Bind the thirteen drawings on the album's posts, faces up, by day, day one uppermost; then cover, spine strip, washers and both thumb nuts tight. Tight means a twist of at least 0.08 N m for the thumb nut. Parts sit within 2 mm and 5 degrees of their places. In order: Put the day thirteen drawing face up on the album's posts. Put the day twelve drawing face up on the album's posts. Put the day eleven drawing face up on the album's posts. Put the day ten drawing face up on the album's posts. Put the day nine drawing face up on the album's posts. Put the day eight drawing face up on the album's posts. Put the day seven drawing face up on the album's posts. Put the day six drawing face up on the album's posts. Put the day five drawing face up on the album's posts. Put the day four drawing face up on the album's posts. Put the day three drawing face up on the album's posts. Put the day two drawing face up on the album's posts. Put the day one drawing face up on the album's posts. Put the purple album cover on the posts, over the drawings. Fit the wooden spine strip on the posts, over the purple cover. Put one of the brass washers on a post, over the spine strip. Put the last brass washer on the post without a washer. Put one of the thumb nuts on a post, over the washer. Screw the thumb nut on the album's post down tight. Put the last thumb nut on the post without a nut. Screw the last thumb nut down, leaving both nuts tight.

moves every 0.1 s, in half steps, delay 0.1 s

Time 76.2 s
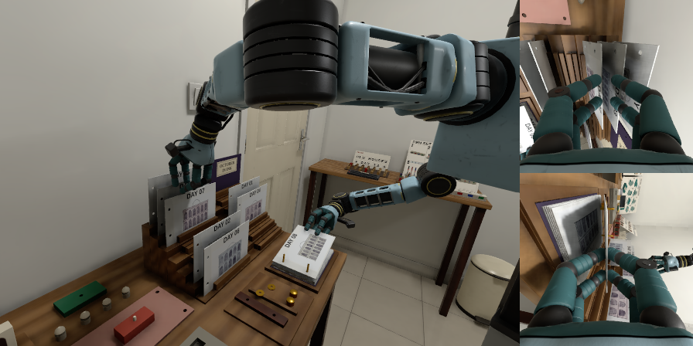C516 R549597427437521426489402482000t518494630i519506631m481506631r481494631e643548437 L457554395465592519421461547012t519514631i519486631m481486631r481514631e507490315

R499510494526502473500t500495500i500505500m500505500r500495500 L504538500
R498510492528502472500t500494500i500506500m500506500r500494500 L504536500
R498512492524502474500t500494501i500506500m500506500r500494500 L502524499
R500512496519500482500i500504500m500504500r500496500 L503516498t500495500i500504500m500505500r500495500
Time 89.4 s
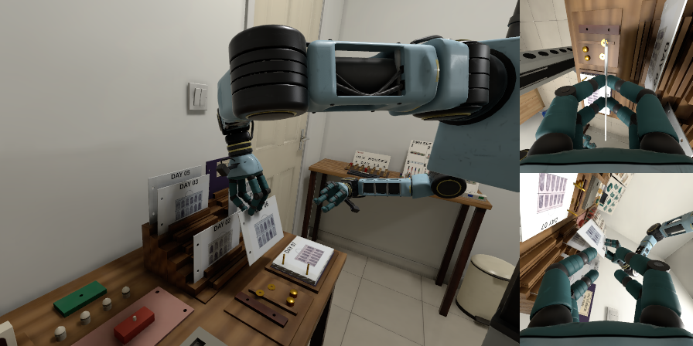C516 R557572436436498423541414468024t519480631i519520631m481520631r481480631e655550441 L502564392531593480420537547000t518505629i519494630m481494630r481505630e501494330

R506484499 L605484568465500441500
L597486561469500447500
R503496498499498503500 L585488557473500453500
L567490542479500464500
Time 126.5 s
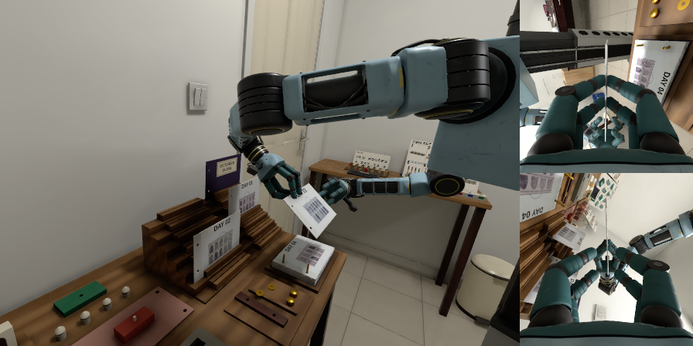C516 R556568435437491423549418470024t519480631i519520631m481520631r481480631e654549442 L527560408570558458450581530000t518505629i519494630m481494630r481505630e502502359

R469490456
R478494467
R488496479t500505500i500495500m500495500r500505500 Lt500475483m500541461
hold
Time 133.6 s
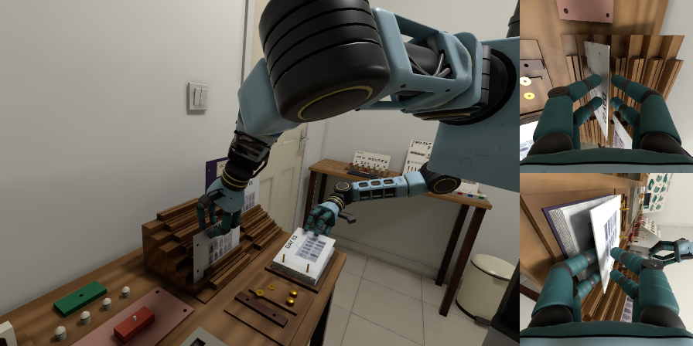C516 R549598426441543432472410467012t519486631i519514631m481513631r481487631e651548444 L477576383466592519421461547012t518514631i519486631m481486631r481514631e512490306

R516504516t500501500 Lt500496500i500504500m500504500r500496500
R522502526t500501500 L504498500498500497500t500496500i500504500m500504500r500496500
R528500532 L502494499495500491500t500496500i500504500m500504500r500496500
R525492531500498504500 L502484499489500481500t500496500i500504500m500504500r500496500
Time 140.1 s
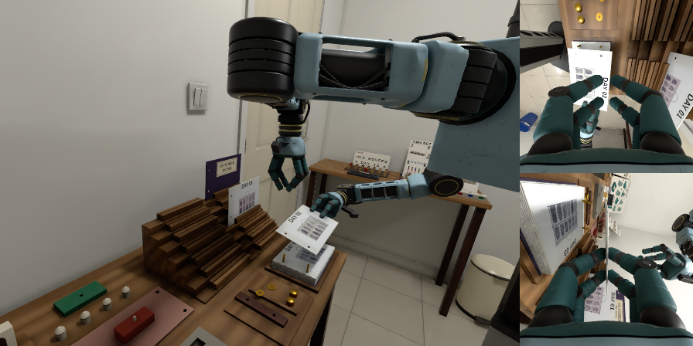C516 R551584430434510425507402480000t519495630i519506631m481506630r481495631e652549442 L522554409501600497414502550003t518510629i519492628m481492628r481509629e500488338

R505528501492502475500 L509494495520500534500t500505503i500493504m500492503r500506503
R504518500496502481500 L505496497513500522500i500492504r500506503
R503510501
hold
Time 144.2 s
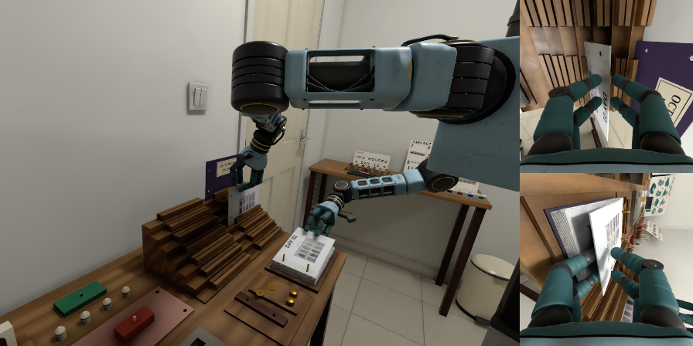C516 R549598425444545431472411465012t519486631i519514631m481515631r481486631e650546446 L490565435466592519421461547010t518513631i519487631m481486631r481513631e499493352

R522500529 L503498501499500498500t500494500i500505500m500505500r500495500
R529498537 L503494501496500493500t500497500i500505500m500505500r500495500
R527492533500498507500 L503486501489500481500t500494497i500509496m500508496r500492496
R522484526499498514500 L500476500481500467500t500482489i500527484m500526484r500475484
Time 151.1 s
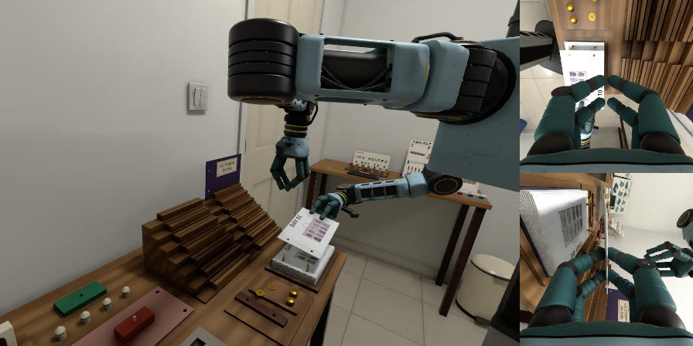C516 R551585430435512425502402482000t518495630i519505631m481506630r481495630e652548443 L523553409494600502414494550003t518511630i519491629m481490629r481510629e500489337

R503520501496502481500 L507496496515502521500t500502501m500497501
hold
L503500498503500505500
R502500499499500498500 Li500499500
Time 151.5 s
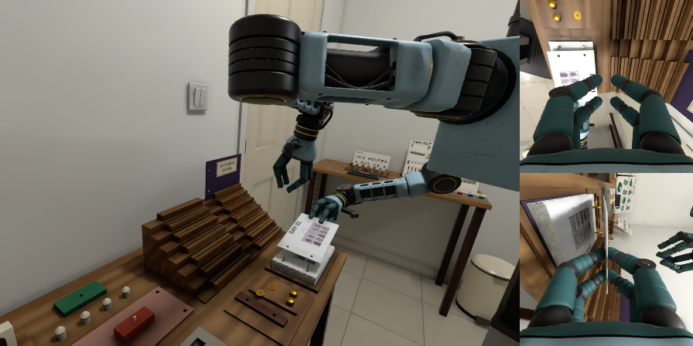C516 R551589430436517425492402485000t518495630i519505631m481506630r481495630e651547444 L523553409482598510416479550011t518514631i519487631m481486631r481514631e500489334

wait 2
Rt500528481i500457459m500460463
L503498501
R501500497 L493496504
R498502492 L479494512501500502500
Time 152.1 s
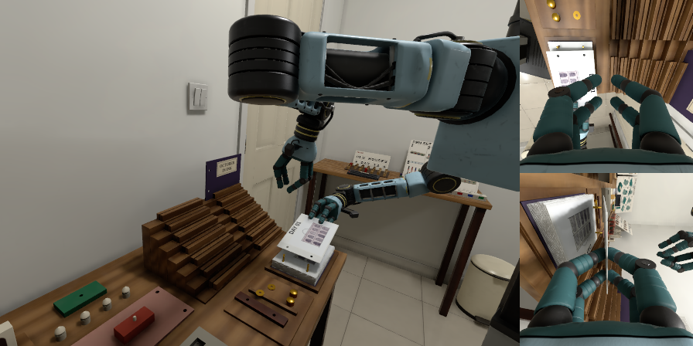C516 R551589430436517425491402485000t518495630i519505631m481506630r481495630e651547444 L523553409481598510416479550012t518514631i519486631m481486631r481514631e500489334

R495504484 L456490531503500505500
R493504476 L430486551504500507500
R493504476 L403478571506500510500
R493504481 L381472586507500512500
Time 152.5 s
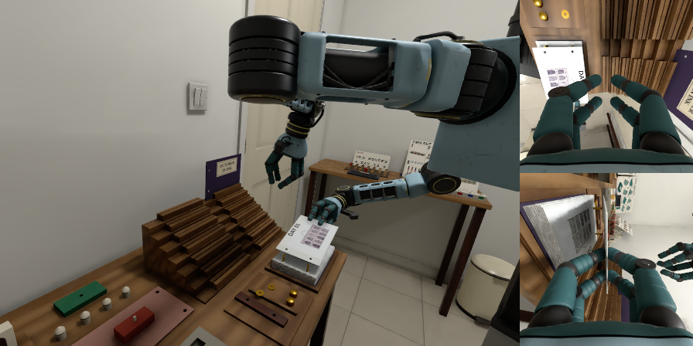C516 R550589428436517425491402485000t518495630i519505631m481506630r481495630e650548443 L515552414479597511416477550012t518514631i519486631m481486631r481514631e500489336

R497510488 L370466595508500514500e498484555
R500514493 L366464600508500514500e496486565
R499514498 L363466602509500516500e499488573
R497512502 L364468604509500516500e503490580
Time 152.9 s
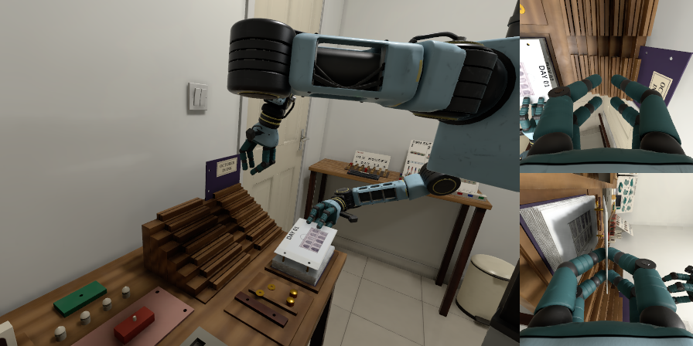C516 R549591426436517425491402485000t518495630i519505631m481506630r481495630e649548442 L495547428474596514418471549012t518514631i519486631m481486631r481514631e499487343

R501510502 L373472596509500516500e506496580
R508510498 L388474582508500514500e509498574
R511510498 L415478561e509500562
R506512499 L444482542505500509500
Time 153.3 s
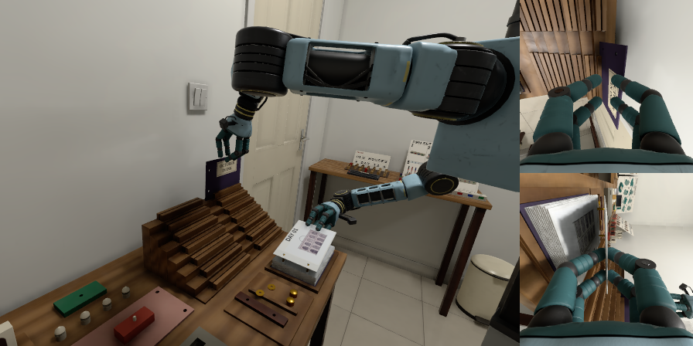C516 R549593426436517425492401485000t518495630i519506631m481506630r481495630e648548441 L475543443468593517420464548012t518514631i519486631m481486631r481514631e500486355

R503510501 L469488523
R500508500
hold
hold
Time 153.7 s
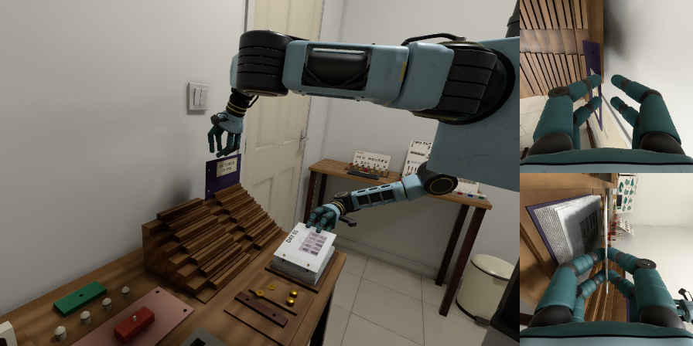C516 R549595426436516425492401485000t518495630i519506631m481506630r481495630e646548441 L470542447466592519421461547012t518514631i519486631m481486631r481514631e501486360

hold
hold
R502498499504502495500t500521487i500464471m500467474r500533475 L505502501
R502498499508502490500t500508497i500486493m500487494r500513494 L507508500
R501500497516502484500t500499500i500501500m500501500r500499500 L509520499
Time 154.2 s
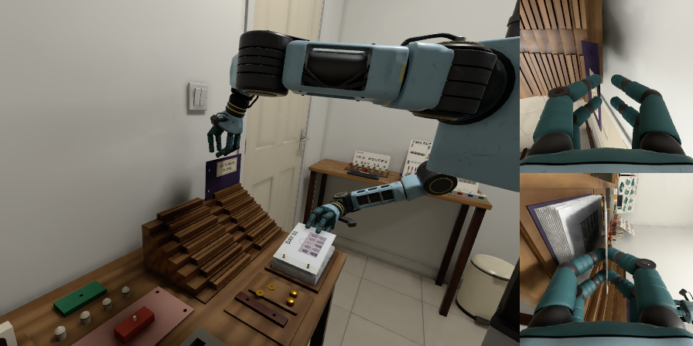C516 R549595426436517425491402485000t518495630i519506631m481506630r481495630e646548441 L469542447466592519421461547012t518514631i519486631m481486631r481514631e501486360

R502504496524500477500t500497500i500503500m500503500r500497500 L511530498
R500506496528500472500t500495499i500505499m500505499r500495499 L509538499
R499508494528502472500t500494500i500507500m500506500r500493500 L509538499
R499508494522502475500t500494500i500506500e508486530 L507528500
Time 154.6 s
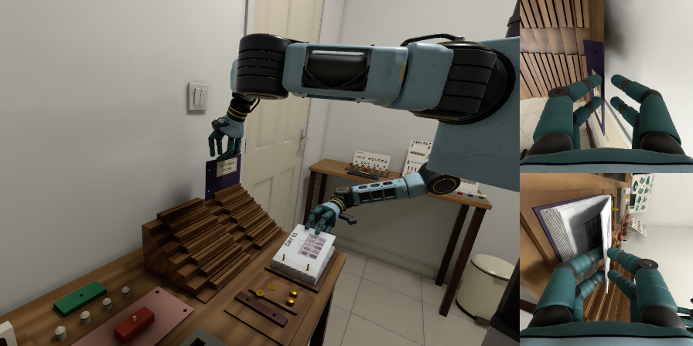C516 R549596426438532428480405475002t518491630i519509631m481509631r481491631e650548444 L470546447466592519421461547012t518514631i519486631m481486631r481514631e501488361

R501508497519502482500t500496501i500504500 Lt500495500i500504500m500505500r500495500
R508506505512500488500i500501500m500501500r500499500 L505506501
R515504514 Lt500494500i500504500m500505500r500495500
R526502524t500501500 L504498500498500497500t500494500i500505500m500505500r500495500
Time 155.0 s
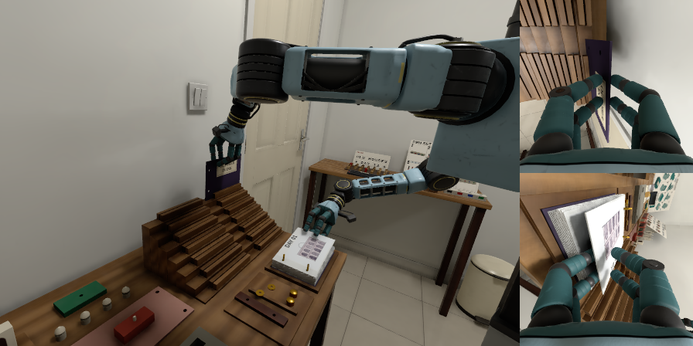C516 R548598426442547433470412465013t518485631i519514631m481514631r481486631e652546448 L471550447466592519421461547006t518511631i519488631m481489631r481511631e501489361

R528498532 L503494501496500493500t500495500m500505500r500495500
R527490530499500505500 L501486502489500481500t500500499i500502500m500501500r500495500
R521480525498498513500 L499476503482500469500t500487493i500518491m500519490r500482491
R517468518498496524500 L498460504476498459500t500476484i500534476m500535474r500467476
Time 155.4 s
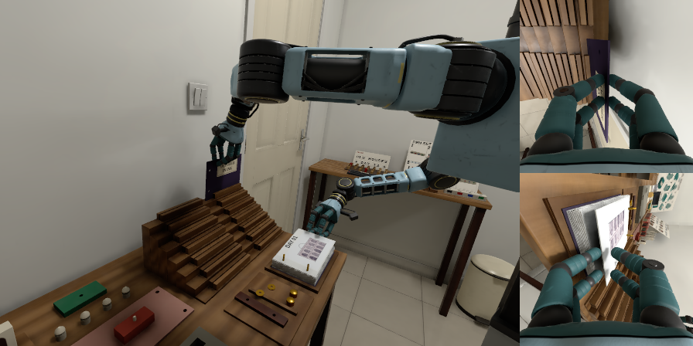C516 R552598430442548434469412464012t518486631i519514631m481514631r481486631e654545449 L471549447469594517420465548001t518508632i519490632m481490632r481508632e501489363

R515458514498494536500 L498448504475500457500t500469477i500542462m500544459r500459461
R513446511497492546500 L502442503479500464500t500471478i500541463m500543461r500460463
R513438511498490552500t500494500i500506500m500506500r500494500 L509444499484500472500t500471479i500540464m500542462
R513432511497488558500 L525456488487500478500t500472480
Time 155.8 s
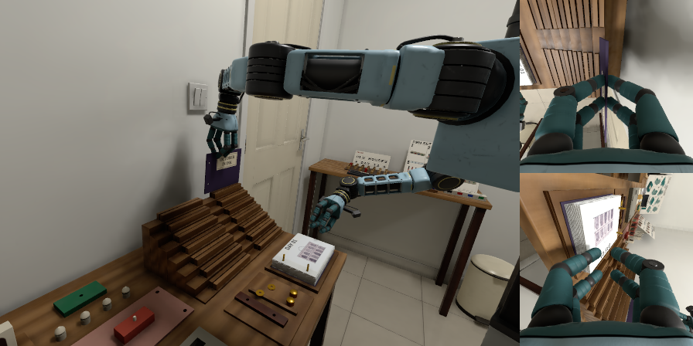C516 R554592433437538432484408464012t518486631i519514631m481514631r481486631e658546449 L470543448490599504414489551000t518505629i519493630m481493631r481505630e505487374

R515430510498488559500 L543474475487500478500
R513430511496488560500m500503500 L565500457483500471500
R513430511495490559500 L584520441478500462500
R512434512496490556500 L601540424473500453500
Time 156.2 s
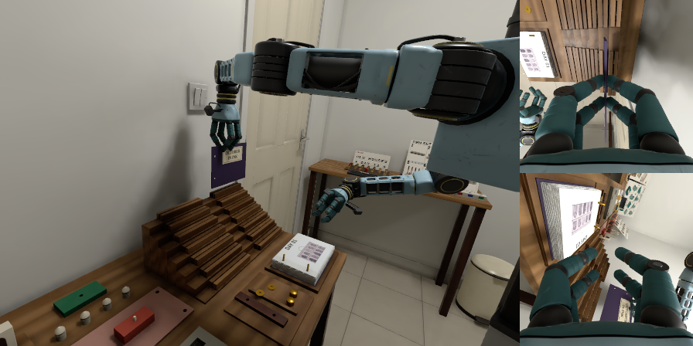C516 R556581434434517427514407465024t518480631i519519631m481519631r481481631e660548446 L475538445503600497414504551000t518505629i519493630m481493631r481505630e506485377

R511442510495492551500e477498497 L614552414470500448500
R508454509497492541500 L617554408466500446500
R506464506498494532500 L618554405465500444500
R505476504498496520500 L620550404464500442500
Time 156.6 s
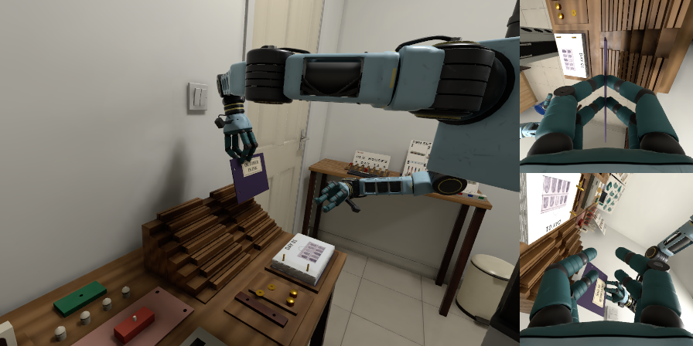C516 R557572436435497424541414468024t518480631i519520631m481520631r481480631e658548445 L492545433527595483418532548000t518505629i519493630m481493631r481505630e503490370

L624548406465500441500t500473481
L622544412466500443500
L614542419469500447500e500544472
R502498499501500502500 L597538431474500455500e502540480
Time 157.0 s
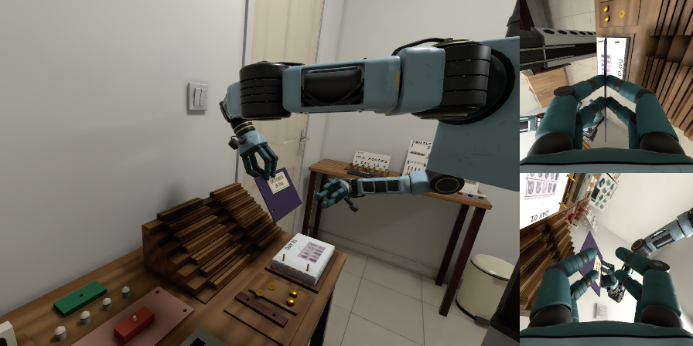C516 R558569437437491423548418470024t518480631i519520631m481520631r481480631e656548445 L511553419553578467433562540000t518505629i519493630m481493631r481505630e502498363

L579532444477500465500e504532486
L555522463486500476500e502520492
L537514476491500484500e502514496
L521508488
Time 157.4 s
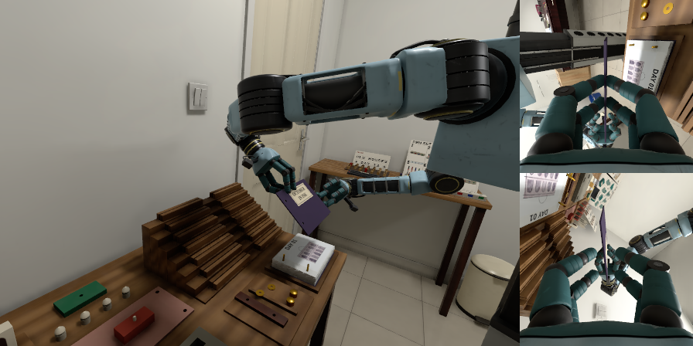C516 R557569437437491423549418470024t518480631i519520631m481520631r481480631e656548445 L524557410568561459448579531000t518505629i519493630m481493631r481505630e502503360

hold
hold
hold
hold
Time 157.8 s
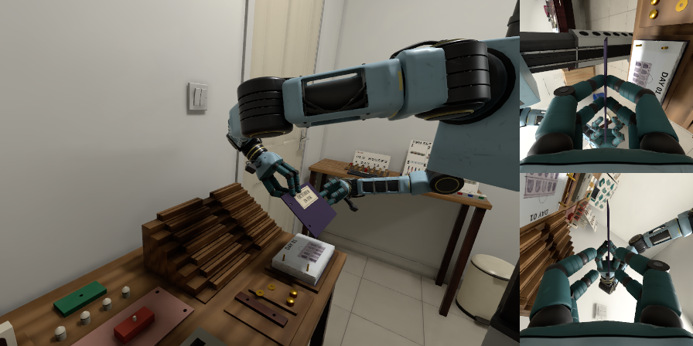C516 R557569437437491423549418470024t518480631i519520631m481520631r481480631e656548445 L526559408570558458450582530000t518505629i519493630m481493631r481505630e502504360

R499498494
R494496485 Lt500473482i500541463m500542461
R483492471
R473490458501500502500
R467488452
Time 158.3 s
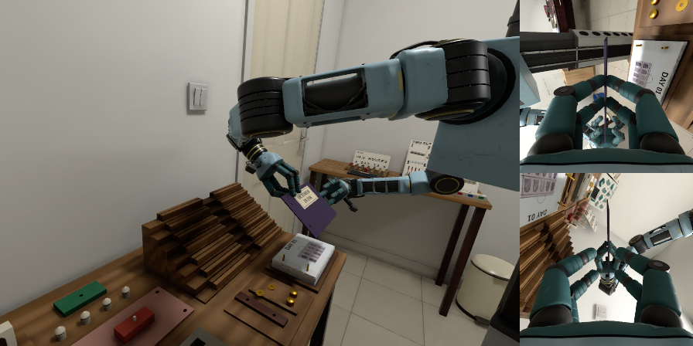C516 R556568435437491423549418470024t518480631i519520631m481520631r481480631e655548444 L526559408570558458450582530000t518505629i519493630m481493631r481505630e502504360

R469488456501502502500
R478492467501502502500
R490494478t500505500i500495500m500495500r500504500
hold
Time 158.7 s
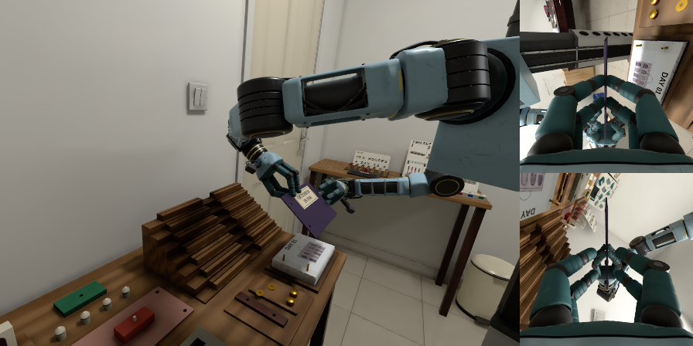C516 R551567428437491423549419469024t518480631i519520631m481520631r481480631e653549442 L526559408570558458450582530000t518505629i519493630m481493631r481505630e502504360

Ri500495500r500504500
Rt500505500i500495500m500495500r500504500
Rt500505500i500495500m500495500r500504500 Lt500474483
Ri500495500r500504500
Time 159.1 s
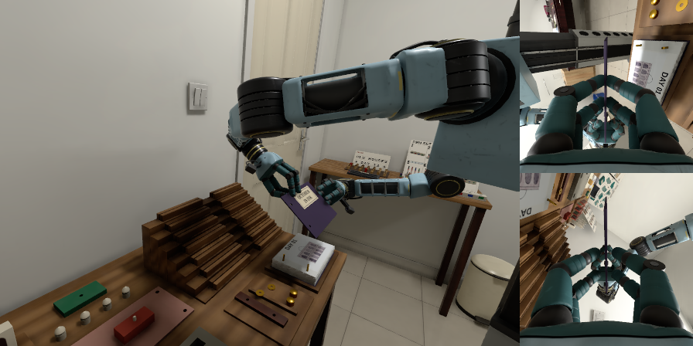C516 R550567427437491423549419469014t518485631i519515631m481515631r481484631e653549441 L526559408570558458450582530000t518505629i519493630m481493631r481505630e502504360

Rt500505500i500495500m500495500r500504500
Rt500505500i500495500m500495500r500504500
Rt500505500i500495500m500495500r500504500
Rt500503500i500495500m500495500r500504500
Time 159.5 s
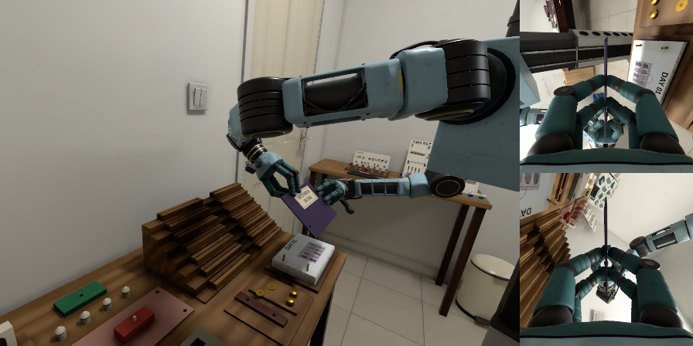C516 R550567427437491423549419469002t518491631i519509631m481510631r481489631e653549441 L526559408570558458450582530000t518505629i519493630m481493631r481505630e502504360

Rt500499500i500500499m500500499r500504500
Ri500500499m500500499r500505500
Rt500513493i500480489m500481490r500517491 Lt500480488i500534474m500535473r500468474
Rt500525485i500464475m500465476r500532477 L498494504t500493496i500513493m500514493r500487493
Rt500532478i500456461m500456462r500541462 L490486511t500501500i500499500m500499500r500501500
R503500501 L481478516502500503500t500503500i500497500m500497500r500503500
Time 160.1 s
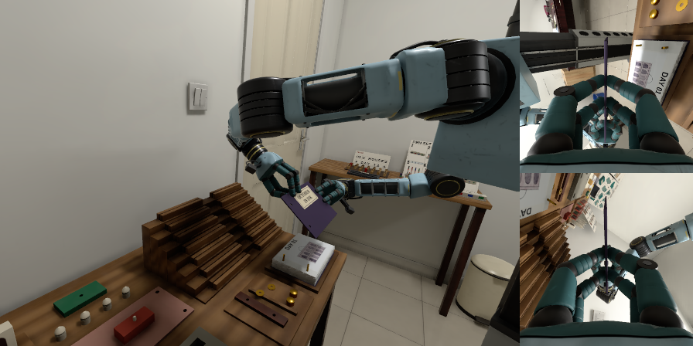C516 R550567427437491423549419469000t518493630i519506631m481507630r481493631e653549441 L526559408570558458451582530000t518505630i519493630m481493631r481505630e502504360

R503504501499500498500 L475474517504500507500t500504500i500495500m500495500r500505500
R505510501498500492500r500540464 L479474512510500517500t500512501i500489500m500490500r500512500
R505516504495500487500t500530479 L488480507516500528500i500491500r500512500
R506524506494500478500 L499484498525500543500r500508500
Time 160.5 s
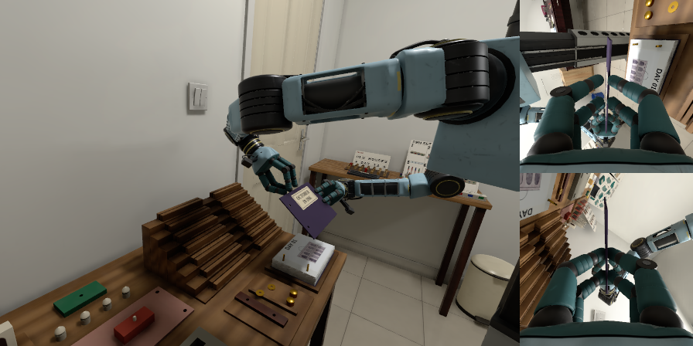C516 R550567427436491423549418469000t518494630i519506631m481506630r481494630e653549441 L522555411568561459448579531008t518511630i519487630m481487631r481511631e502502361

R507530508491502473500 L506488494533500555500i500498500
R508538509489502465500 L511490491538500564500
R511546510488504460500 L514490492540500567500t500495500i500504500m500505499r500496500
R510550513487504459500 L514490492542500568500
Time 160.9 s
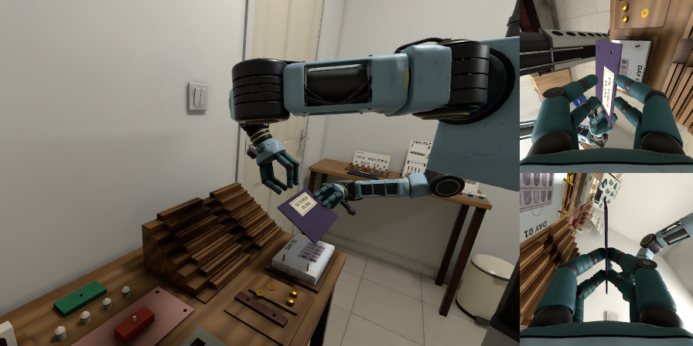C516 R551572428435496424537411473000t518494630i519506631m481506630r481494630e653549442 L522554411549582469430558542022t518519631i519481630m481481631r481519631e500497352

R510550513486504457500 L513490490543500570500i500504501m500505500
R508548514486502457500 L512490488542500568500t500497499i500504499m500505499r500496499
R507548512487502459500e492490518 L512492488541500566500t500490496i500514494m500515494r500485494
R506544510489502462500e490490518 L511492491536500558500t500496499i500505498m500505498r500495498
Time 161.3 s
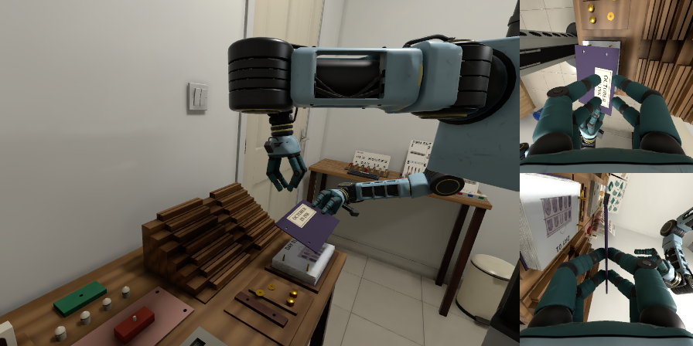C516 R552580430434506425515403479000t518494630i519506631m481506630r481494630e654548443 L522554410514598489415518550013t518514631i519485631m481486631r481515631e499492340

R505540509490502467500 L509492492531500549500t500493498i500511496m500510496r500489496
R504530507492502475500 L509494495522500533500t500506502i500493503m500493503r500507503
R503522505494502482500 L507496496515500521500
R502512503498502489500 Lr500507503
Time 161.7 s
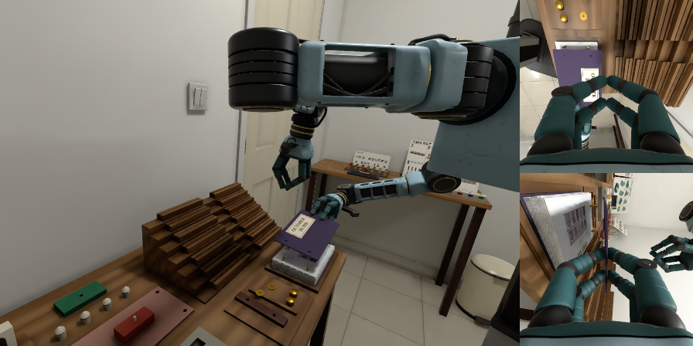C516 R552587432435514425497401485000t518494630i519506631m481506630r481494630e652547445 L523553409486599507415484550000t518508629i519494628m481493628r481507628e500492335

R503504501 L503498498503500505500i500496502
hold
hold
hold
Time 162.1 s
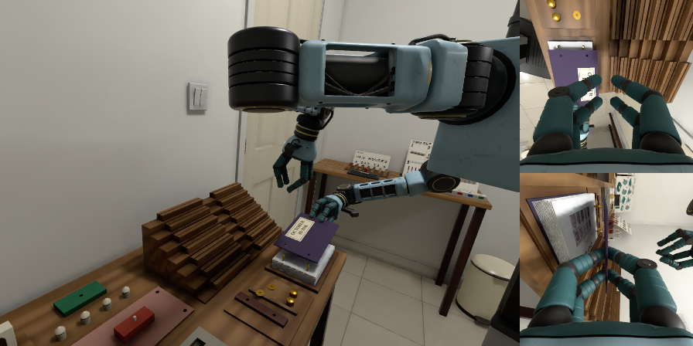C516 R552589432435516425492401485000t518494630i519506631m481506630r481494630e652547446 L523553409481598510416479550012t518514631i519486631m481487631r481514631e500492334

R501500495
R498500489500498500500
R495504480500496500500
R494506474
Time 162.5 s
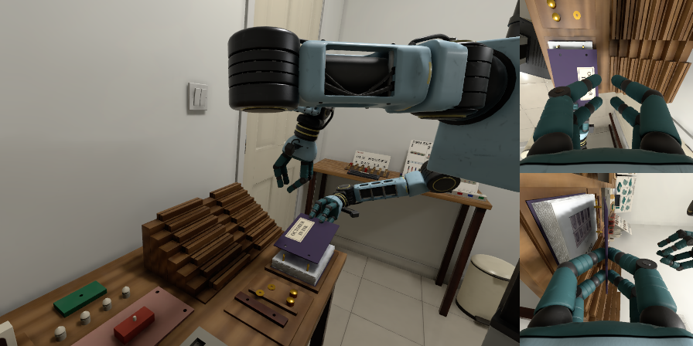C516 R552589432436516425492401485000t518494630i519506631m481506630r481494630e652547445 L523553409481598510416479550012t518514631i519486631m481487631r481514631e500492334

R495506473500496500500
R496506477
R498510485
R500514493
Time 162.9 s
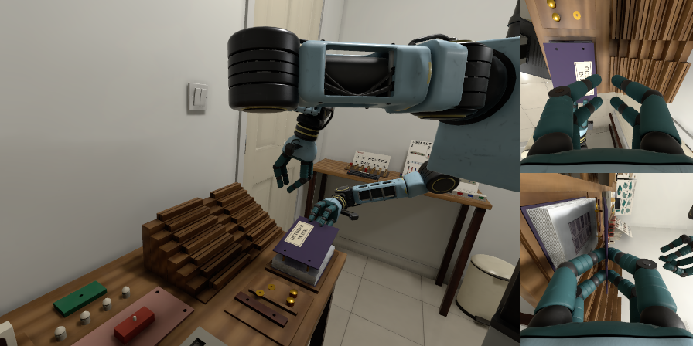C516 R551590428437517424492401485000t518494630i519506631m481506630r481494630e650547444 L523553409481598510416479550012t518514631i519486631m481487631r481514631e500492334

R499516498
R498512501
R503510498
R510510497
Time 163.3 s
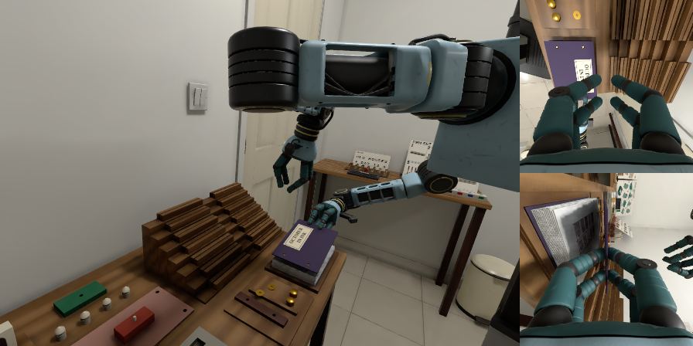C516 R550592427437516424492401485000t518494630i519506631m481506630r481494630e648547443 L523553409481598510416479550012t518514631i519486631m481487631r481514631e500492334

R510510497
R506510499
R502506499
R500504500
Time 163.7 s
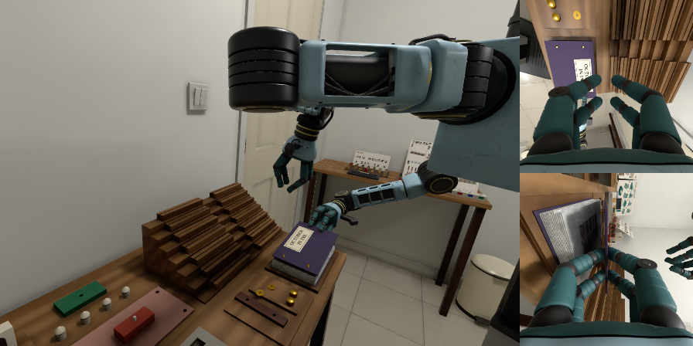C516 R551594427437516424492401485000t518494630i519506631m481506630r481494630e647547443 L523553409481598510416479550012t518514631i519486631m481487631r481514631e500492334

hold
hold
R502498499
hold
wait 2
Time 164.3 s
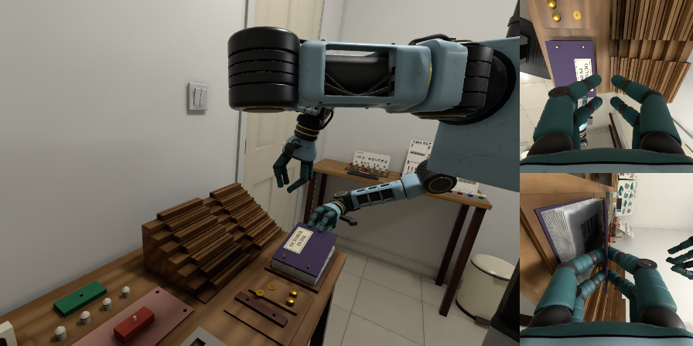C516 R551595427437517424492401485000t518494630i519506631m481506630r481494630e646547442 L523553409481598510416479550012t518514631i519486631m481487631r481514631e500492334

Lt500501501m500499500
Lt500512504i500488503m500487503r500513503
Lt500540503i500460503m500460503r500540503
Lt500563493i500435492m500434492r500564493
Lt500563481i500433480m500433481r500565482
Lt500545477i500451477m500450477r500550477
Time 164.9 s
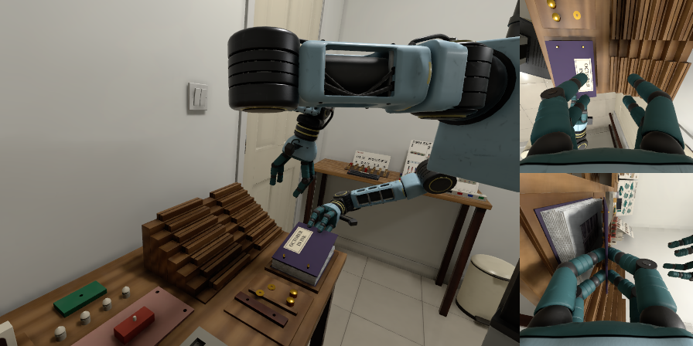C516 R551595427437517424492401485000t518494630i519506631m481506630r481494630e646547442 L523553409481598510416479550078t518549635i519455636m481455635r481545635e500492334

hold
Lm500489491
hold
Li500496497
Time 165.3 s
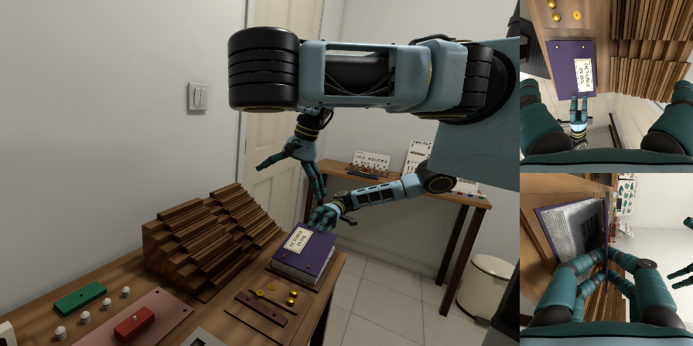C516 R551595427437517424492401485000t518494630i519506631m481506630r481494630e646547442 L523553409481598510416479550112t518591616i519409616m481408614r481593614e500492334

Rt500520488i500468478m500469478r500529480 L503500498500502500500t500491506i500510506m500509506r500490507
R502498499504500495500t500505497i500492496m500492496r500508496 L503504494500512500500t500487509i500513509m500513509r500487509
R502498499510500489500t500498500i500502500m500502500r500498500 L504510486499526498500t500487508i500513507m500513508r500487508
R501502497518500483500t500497500i500504500m500504500r500497500 L503520473497550499500t500491505i500511506m500511507r500488507
R501506495524500477500t500495500i500506500m500505500r500495500 L501530458496576498500t500495502i500509504m500510504r500490505
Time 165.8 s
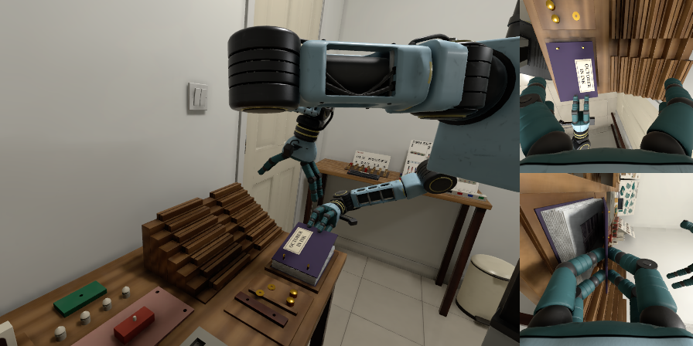C516 R550595427438519424490402483000t518492630i519507631m481507631r481492631e647547443 L523553408482598511418479554112t518580623i519418622m481418621r481583621e501492333

R499506494528500472500t500494500i500506500m500505500r500494500 L499542440496606498500t500498501i500500501m500503501r500498501
R499508494529502471500e516484535 L496552423494628497500t500494503i500507504m500510505r500491504
R499508494525502476500i500502500r500498500 L489566407492644498500t500483506i500523508m500526508r500475508
R500508500520502483500 L483578396490652499500t500501500i500499500m500497499r500502500
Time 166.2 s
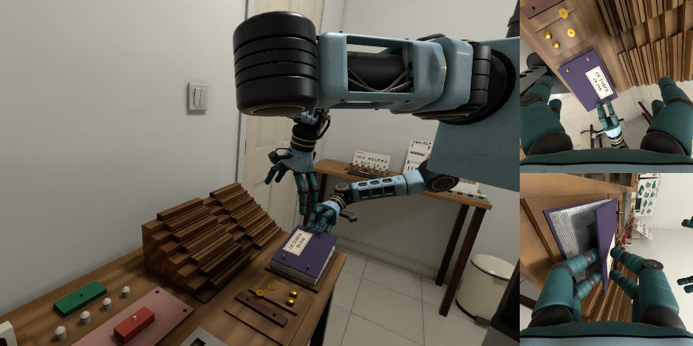C516 R550596426442538428477407470011t518486630i519513631m481513631r481487631e651546447 L523559400490598515453482586112t518575625i519424625m481426625r481576625e504491321

R508504509 L477586390488656500500t500503499i500498500m500496499r500503500
R515500521t500502500i500495499m500496499r500504499 L472588389489658502500t500510496i500489496m500486495r500512496
R525498531501500497500t500506498i500489496m500489496r500511496 L466588390490658506500e528490458
R532494542t500510496i500483492m500483493r500517493 L462588392491660508500i500497498r500503498e521492469
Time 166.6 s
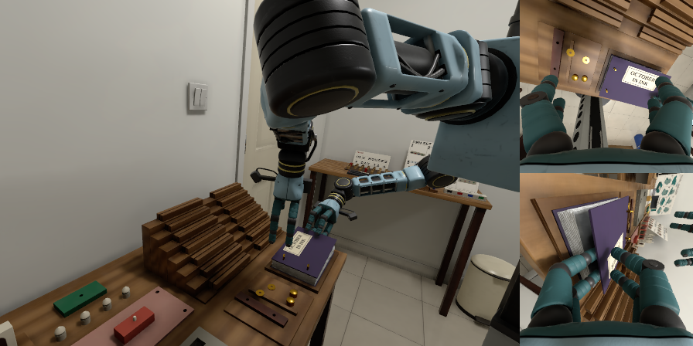C516 R550598427444548432470412463012t518485630i519513631m481513631r481486631e652544450 L519572384503599512531488594112t518573627i519427627m481428627r481572627e511489308

R535488547t500499501i500504501m500504501r500497501 L460588393492660510500e516494479
R535482551t500496502 L461584398494658510500e510496485
R537474555 L461576409497656511500e505496492
R535470556 L463566425499648510500e501498497
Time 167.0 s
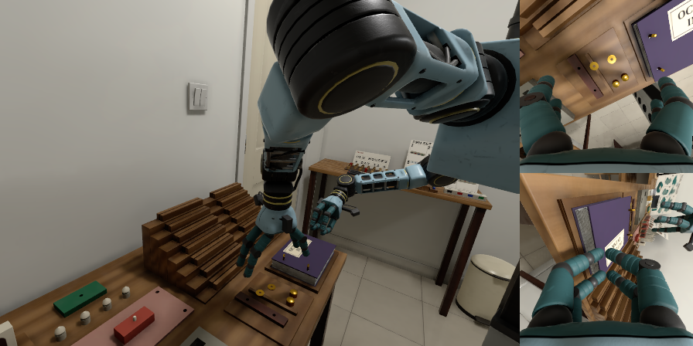C516 R555596434444548432469412463005t518488630i519509629m481510630r481490630e656544453 L513586368506600504592493539112t518575625i519425626m481425626r481575626e514488304

R536468553 L468554442499632510500e497502502
R534472545 L476544459500610507500e497504506
R527480533 L483532471501582506500
R518488519 L489522481500556504500
